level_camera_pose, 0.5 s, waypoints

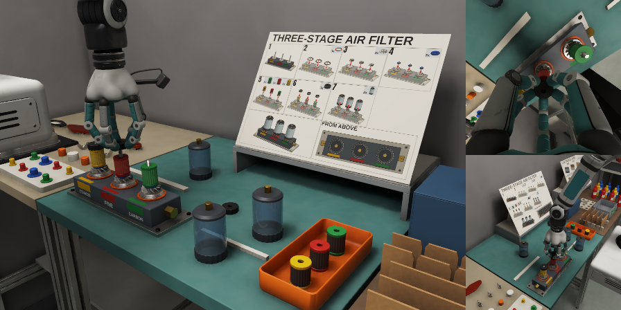R -239 247 797, 0 100 0, -68 0 -73, 29, tips 0 -22 145, 22 -7 145, 13 19 145, -13 18 146, -21 -7 146. Base. Camera 391, -1 33 94, 100 3 0
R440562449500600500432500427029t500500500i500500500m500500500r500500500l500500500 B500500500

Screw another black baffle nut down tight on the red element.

R440564449500600500432500427015t500510495i485505492m490488492r509487492l515505492
